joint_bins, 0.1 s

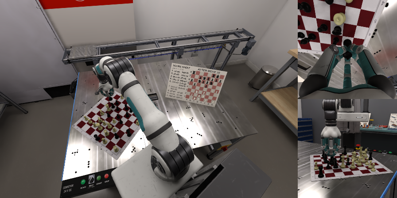R joints -1 60 67 0 53 24, 737 9 107, 0 -1 -100, 92 -39 1, 10, tips 0 -12 147, 12 -4 147, 8 11 146, -7 11 148, -12 -4 147. Torso joints 762. Base. Camera 6 143 902, 50 -36 -79, -58 -81 0

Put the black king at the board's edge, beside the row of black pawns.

132 116 144 128 124 124 0 128 128 128 128 128 128 128 128 128 128 128 128 128 128 128 128 128 128 128
